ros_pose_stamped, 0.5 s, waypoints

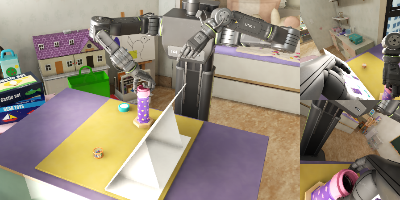R 454 -91 187, 0 0 -100, -69 73 0, 54, tips 12 5 104, 20 72 105, 5 72 105, -8 34 55, -18 32 50. L 465 87 386, -11 -49 -87, -98 20 1, 38, tips 12 -5 104, 13 -74 105, 5 -37 62, -9 -34 55, -19 -33 49. Base. Camera 1560 408 868, -79 -33 -52, -39 92 0
right_pose: {position: {x: 0.4543, y: -0.0906, z: 0.1870}, orientation: {x: 0.370, y: -0.929, z: 0.002, w: 0.001}}
right_gripper: {position: 0.0539}
right_thumb: {thumb_x: 0.0122, thumb_y: 0.0053, thumb_z: 0.1044}
right_index: {index_x: 0.0200, index_y: 0.0719, index_z: 0.1054}
right_middle: {middle_x: 0.0053, middle_y: 0.0717, middle_z: 0.1054}
right_ring: {ring_x: -0.0081, ring_y: 0.0341, ring_z: 0.0553}
right_little: {little_x: -0.0177, little_y: 0.0325, little_z: 0.0502}
left_pose: {position: {x: 0.4645, y: 0.0870, z: 0.3864}, orientation: {x: 0.611, y: -0.748, z: 0.159, w: 0.204}}
left_gripper: {position: 0.0377}
left_thumb: {thumb_x: 0.0122, thumb_y: -0.0049, thumb_z: 0.1045}
left_index: {index_x: 0.0129, index_y: -0.0737, index_z: 0.1053}
left_middle: {middle_x: 0.0052, middle_y: -0.0366, middle_z: 0.0622}
left_ring: {ring_x: -0.0087, ring_y: -0.0343, ring_z: 0.0555}
left_little: {little_x: -0.0186, little_y: -0.0334, little_z: 0.0494}
base: {forward: 0.0000, left: 0.0000, turn_left: 0.000}

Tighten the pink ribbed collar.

right_pose: {position: {x: 0.4543, y: -0.0916, z: 0.1863}, orientation: {x: -0.080, y: -0.997, z: 0.005, w: 0.000}}
right_gripper: {position: 0.0359}
right_thumb: {thumb_x: 0.0140, thumb_y: 0.0298, thumb_z: 0.1015}
right_index: {index_x: 0.0192, index_y: 0.0602, index_z: 0.1043}
right_middle: {middle_x: 0.0045, middle_y: 0.0601, middle_z: 0.1029}
right_ring: {ring_x: -0.0080, ring_y: 0.0341, ring_z: 0.0509}
right_little: {little_x: -0.0169, little_y: 0.0327, little_z: 0.0462}
left_pose: {position: {x: 0.4644, y: 0.0867, z: 0.3864}, orientation: {x: 0.611, y: -0.748, z: 0.159, w: 0.204}}
left_thumb: {thumb_x: 0.0126, thumb_y: -0.0043, thumb_z: 0.1045}
left_index: {index_x: 0.0129, index_y: -0.0741, index_z: 0.1053}
left_middle: {middle_x: 0.0052, middle_y: -0.0368, middle_z: 0.0618}
left_ring: {ring_x: -0.0087, ring_y: -0.0343, ring_z: 0.0556}
left_little: {little_x: -0.0184, little_y: -0.0334, little_z: 0.0494}
base: {forward: -0.0001, left: 0.0000, turn_left: 0.000}
